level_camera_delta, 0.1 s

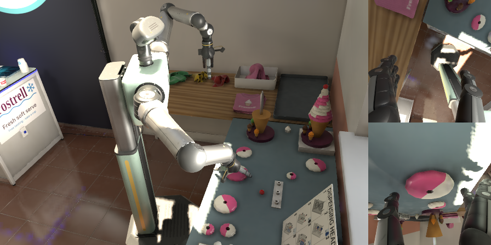R 154 1086 1153, 26 84 47, -87 -1 50, 126, tips 0 -76 145, 23 100 131, 0 74 147, -23 102 129. L 71 744 1644, 0 100 0, -2 0 -100, 126, tips 0 76 145, 23 -74 147, 0 -74 147, -23 -74 147. Base. Camera 1902, -5 55 83, 100 10 0

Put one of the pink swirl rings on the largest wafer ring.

R505519509500500500500t500500500i500503497m500499500r500500500 L500500500500500500500 B500500500
